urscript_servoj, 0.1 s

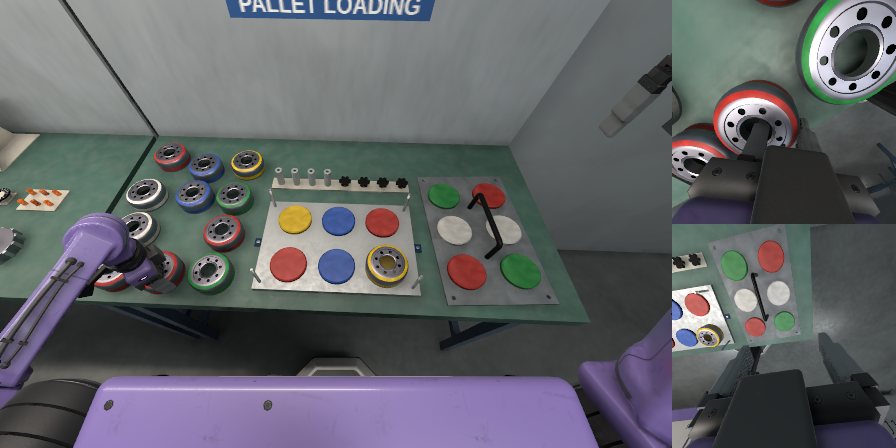R joints 152 0 -44 77 50 -100 -13, 476 -489 384, 0 0 -100, 0 -100 0, 94. L joints 151 123 22 123 -78 -120 8, 349 423 34, -1 -1 -100, -76 -65 1, 39. Torso joints 805. Base. Head 0 57. Camera 121 1 647, 54 0 -84, 0 -100 0
servoj([2.6538, -0.0003, -0.7747, 1.3410, 0.8715, -1.7387, -0.2221]) # right
rq_move(0) # right
servoj([2.6401, 2.1455, 0.3870, 2.1479, -1.3658, -2.0940, 0.1373]) # left
rq_move(149) # left
set_torso([0.805])
set_base([0.000, 0.000, 0.0000])
set_head([0.0007, 0.9992])

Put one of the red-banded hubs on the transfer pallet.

servoj([2.6544, 0.0012, -0.7758, 1.3424, 0.8706, -1.7367, -0.2253]) # right
servoj([2.6112, 2.0838, 0.4828, 2.1917, -1.2350, -2.1623, 0.2140]) # left
rq_move(178) # left
set_base([0.000, 0.000, 0.0001])
